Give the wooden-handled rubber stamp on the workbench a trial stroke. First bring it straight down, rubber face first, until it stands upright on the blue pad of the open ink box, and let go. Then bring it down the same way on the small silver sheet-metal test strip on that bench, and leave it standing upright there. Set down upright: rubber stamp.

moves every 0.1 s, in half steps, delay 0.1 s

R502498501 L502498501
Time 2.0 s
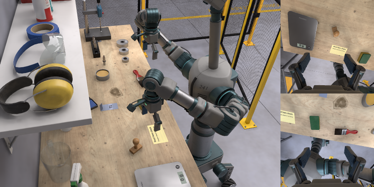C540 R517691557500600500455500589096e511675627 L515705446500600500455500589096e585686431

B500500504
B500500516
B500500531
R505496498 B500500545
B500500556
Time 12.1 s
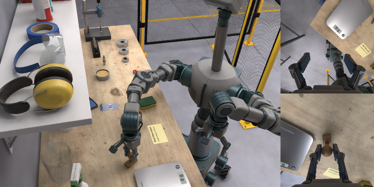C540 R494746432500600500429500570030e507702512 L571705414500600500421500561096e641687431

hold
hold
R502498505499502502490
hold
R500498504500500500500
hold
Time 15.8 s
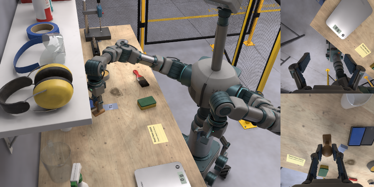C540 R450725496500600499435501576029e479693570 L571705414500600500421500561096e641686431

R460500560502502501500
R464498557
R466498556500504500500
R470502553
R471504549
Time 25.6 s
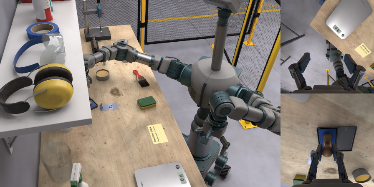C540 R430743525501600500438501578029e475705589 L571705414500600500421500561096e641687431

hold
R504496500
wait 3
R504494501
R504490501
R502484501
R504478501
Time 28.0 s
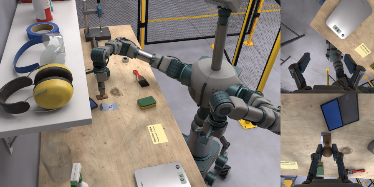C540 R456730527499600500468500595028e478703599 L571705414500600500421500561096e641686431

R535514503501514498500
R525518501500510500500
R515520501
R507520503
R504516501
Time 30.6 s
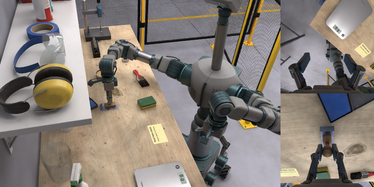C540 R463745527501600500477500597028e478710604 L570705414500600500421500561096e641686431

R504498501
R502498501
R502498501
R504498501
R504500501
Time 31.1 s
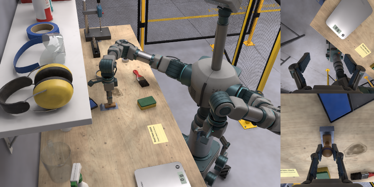C540 R463746527501600500477501597028e478710604 L570705414500600500421500561096e641686431

hold
R503498499
R503498499
hold
R504498501
R504500501
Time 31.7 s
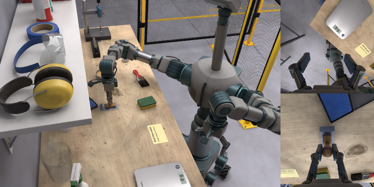C540 R463746527501600500477501597028e478710604 L570705414500600500421500561096e641686431

hold
R502496501
hold
hold
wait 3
R504498501
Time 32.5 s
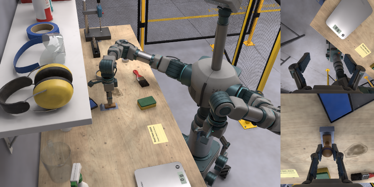C540 R463746527501600500477501597028e478710604 L570705414500600500421500561096e641686431

hold
hold
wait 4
R504498501500500500515
R504498501500500500503
R502498501500500500516
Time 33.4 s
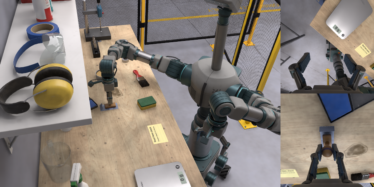C540 R463746527501600499477501597032e478710604 L570705414500600500421500561096e641686431

hold
hold
hold
R504496500
hold
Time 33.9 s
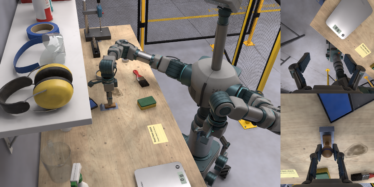C540 R463746527501600499477501597047e478710604 L570705414500600500421500561096e641686431

hold
hold
R502496501500500500517
hold
hold
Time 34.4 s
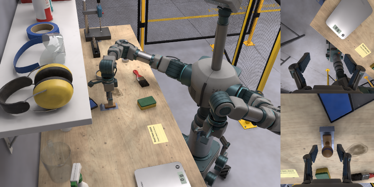C540 R463746527501600499477501597061e478710604 L570705414500600500421500561096e641686431

hold
R504498501500500500508
hold
hold
hold
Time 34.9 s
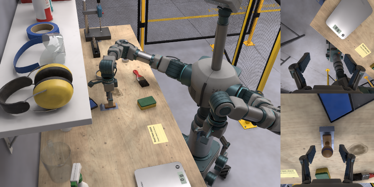C540 R463746527501600499477501597070e478710604 L570705414500600500421500561096e641686431

R503494499
R503490499
R502484501
R504478501499500502504
R504470501
R504462501
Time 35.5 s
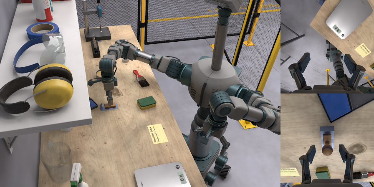C540 R463743527501600499477501597075e478709604 L570705414500600500421500561096e641686431

R504456501
R504452500
R506448502
R509446505
R514446509500500500504
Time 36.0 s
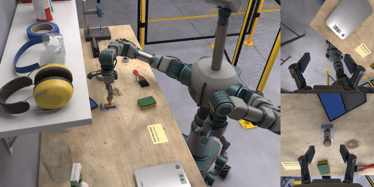C540 R463731528500600499477501597074e478705601 L570705414500600500421500561096e641686431

R519446513e505476493
R523450519502500501506
R529456526e508482507
R534464528e513480518
R536470530e517478523
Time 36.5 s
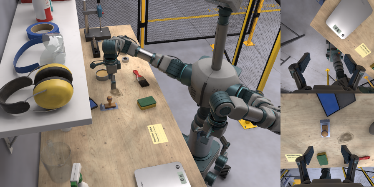C540 R469718533500600499477501597081e481700604 L570705414500600500421500561096e641686431

R534476530501500498503e517482523
R531482526e514484520
R526484522
R523486519e510490512
R519492513
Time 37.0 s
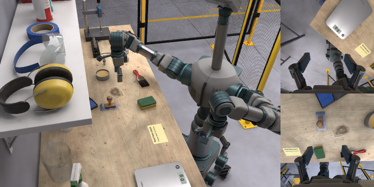C540 R476714540501600499477501597084e484697611 L571705414500600500421500561096e641686431

R512492507
R507494503500500500504e504492501
R506496502
R504496501500500500496
hold
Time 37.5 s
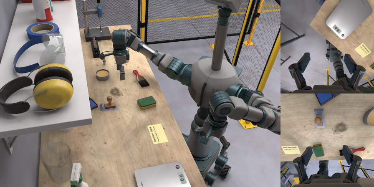C540 R478713541501600499477501597088e485696612 L571705414500600500421500561096e641686431

hold
hold
hold
hold
hold
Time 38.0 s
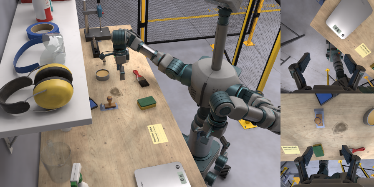C540 R478713541501600499477501597084e485696612 L570705414500600500421500561096e641686431

hold
hold
hold
hold
hold
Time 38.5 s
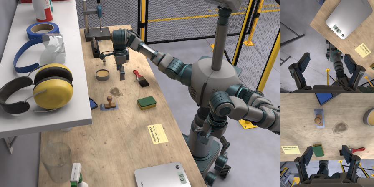C540 R478713541501600499477501597084e485696612 L570705414500600500421500561096e641686431

done
